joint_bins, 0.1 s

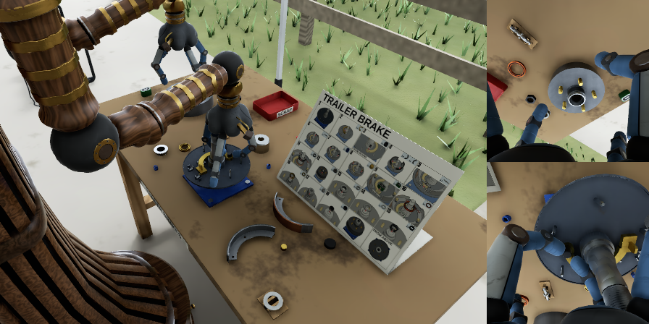R joints -21 -3 1 94 0 -91 -109, 486 -99 87, -1 -1 -100, -61 79 0, 19, tips 0 -20 163, 145 0 158, 0 19 163, -145 0 159. L joints 2 -1 -2 107 0 -106 1, 526 233 197, 0 0 -100, -100 1 0, 113, tips 0 66 179, 146 0 158, 0 -66 179, -144 0 159. Torso joints 675. Base. Camera 22 -794 797, 45 60 -66, 81 -59 0

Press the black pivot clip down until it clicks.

128 128 128 130 128 126 128 25 128 128 128 129 128 127 128 128 128 128 128 128 128 128 128 128 128 128 128 148 128 128 128 128 128 128 128 128 128 128 128 128 128 128 128 128
